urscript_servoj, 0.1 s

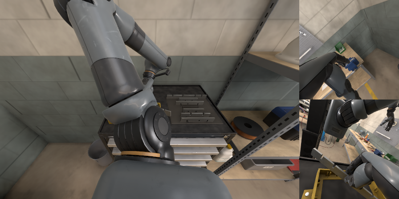R joints 141 56 93 118 29 97 -10, 107 -476 86, -6 21 -98, 43 89 17, 0, tips 16 39 123, 24 54 125, 6 53 124, -14 42 56. L joints 114 44 -57 81 -99 103 -120, 498 -41 337, 0 0 -100, -100 0 0, 96, tips 17 13 122, 29 -106 123, 6 -107 125, -18 -107 121. Torso joints 635. Head -85 39. Camera 58 -86 437, 7 -77 -63, -100 -9 0
servoj([2.4561, 0.9819, 1.6305, 2.0650, 0.5000, 1.6908, -0.1663]) # right
rq_move(255) # right
set_thumb([0.016, 0.039, 0.123]) # right
set_index([0.024, 0.054, 0.125]) # right
set_middle([0.006, 0.053, 0.124]) # right
set_ring([-0.014, 0.042, 0.056]) # right
servoj([1.9874, 0.7690, -0.9953, 1.4188, -1.7197, 1.7979, -2.0868]) # left
rq_move(0) # left
set_thumb([0.017, 0.013, 0.122]) # left
set_index([0.029, -0.106, 0.123]) # left
set_middle([0.006, -0.107, 0.125]) # left
set_ring([-0.018, -0.107, 0.121]) # left
set_torso([0.635])
set_head([-1.4812, 0.6794])

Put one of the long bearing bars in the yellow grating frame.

servoj([2.4620, 0.9536, 1.6024, 2.0576, 0.4845, 1.7336, -0.1656]) # right
rq_move(254) # right
set_thumb([0.022, 0.073, 0.104]) # right
set_index([0.022, 0.033, 0.115]) # right
set_middle([0.006, 0.036, 0.114]) # right
set_ring([-0.013, 0.042, 0.056]) # right
servoj([1.9869, 0.7698, -0.9950, 1.4199, -1.7195, 1.7977, -2.0864]) # left
